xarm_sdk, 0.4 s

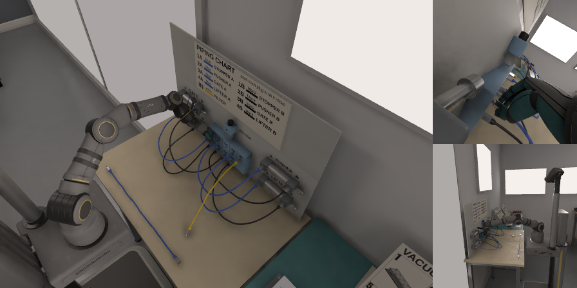R 638 22 124, 30 -18 -94, 0 -98 19, 9, tips 11 28 104, 17 50 106, 3 50 105. Base. Camera 108 -642 1058, 43 50 -75, 76 -65 1
arm.set_servo_cartesian([638.1, 22.4, 124.0, 168.5, -17.3, 3.4])
arm.set_gripper_position(95)
arm.move_thumb(11.3, 28.5, 104.3)
arm.move_index(17.3, 50.3, 105.8)
arm.move_middle(3.4, 49.9, 104.8)
base.move(0.0, 0.0, 0.0)

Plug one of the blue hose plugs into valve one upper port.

arm.set_servo_cartesian([640.3, 22.8, 127.4, 168.5, -17.5, 3.5])
arm.set_gripper_position(0)
arm.move_thumb(14.1, 40.5, 100.3)
arm.move_index(16.9, 41.7, 102.9)
arm.move_middle(3.4, 45.9, 103.8)
base.move(-0.1, -0.1, 0.0)
